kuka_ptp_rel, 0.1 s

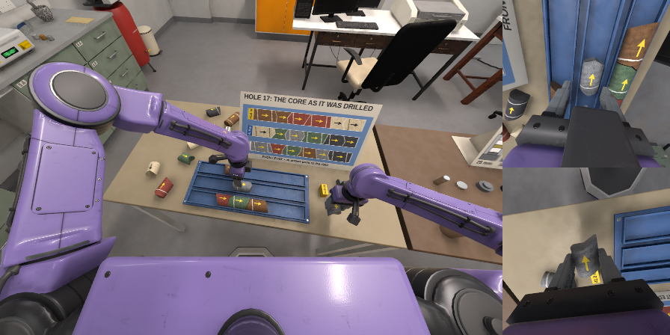R joints 92 91 63 138 -84 -88 81, 318 -313 86, 0 0 -100, 11 99 0, 45. L joints 117 8 41 103 -51 -52 -15, 437 44 86, 0 0 -100, -98 18 0, 58. Torso joints 845. Base. Head 0 59. Camera 116 -1 696, 52 0 -86, 0 -100 0

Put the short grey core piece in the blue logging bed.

R: PTP_REL {A1 0.31, A2 -4.85, A3 0.47, A4 0.68, A5 0.65, A6 -0.90, A7 -3.04}
R: GRIP(34.4)
L: PTP_REL {A1 -1.26, A2 1.48, A3 0.79, A4 -3.49, A5 1.30, A6 -2.58, A7 -4.80}
SET_torso({t1 -1.1})
